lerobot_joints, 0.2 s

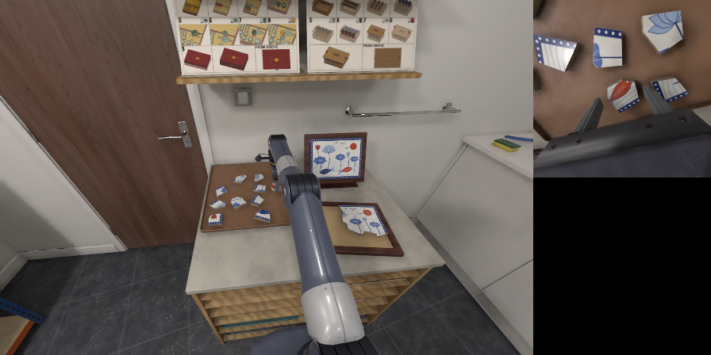R joints -3 77 15 0 89 -88, 744 31 863, 0 0 -100, 100 1 0, 74. Torso joints 455. Base. Camera 27 145 1492, 77 -7 -63, -10 -100 0
{"j1.pos": -2.6, "j2.pos": 76.5, "j3.pos": 14.6, "j4.pos": -0.1, "j5.pos": 88.6, "j6.pos": -88.2, "grip.pos": 67, "t1.pos": 455.0, "forward.pos": 0.0, "left.pos": 0.0, "turn_left.pos": 0.0}

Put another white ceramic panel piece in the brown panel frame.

{"j1.pos": -2.6, "j2.pos": 76.5, "j3.pos": 14.9, "j4.pos": -0.1, "j5.pos": 88.3, "j6.pos": -88.2, "grip.pos": 67, "t1.pos": 455.0, "forward.pos": 0.0, "left.pos": -0.1, "turn_left.pos": 0.0}
